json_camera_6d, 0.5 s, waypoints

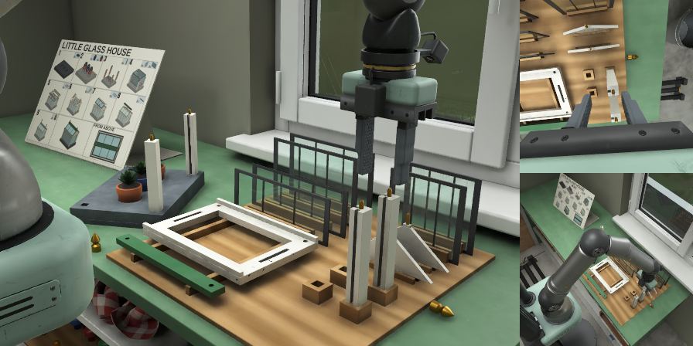R 157 -5 750, 0 95 32, 67 23 -70, 46. Camera 1209, 0 -95 -32
{"arm": {"position": [0.157, -0.005, 0.750], "rotation": [0.740, -0.216, 0.637, 0.672, 0.232, -0.703], "gripper": 0.046}}

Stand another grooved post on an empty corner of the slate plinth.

{"arm": {"position": [0.168, 0.003, 0.743], "rotation": [0.722, -0.222, 0.655, 0.692, 0.226, -0.686], "gripper": 0.044}}
